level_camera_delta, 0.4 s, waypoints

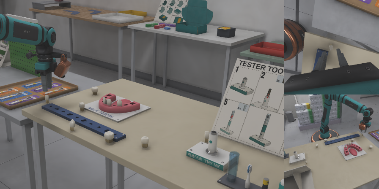R -403 528 1509, 0 100 -1, 19 1 98, 33. Camera 1404, 1 34 94, 100 -2 0

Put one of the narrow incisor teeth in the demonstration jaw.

R496546499500499500500
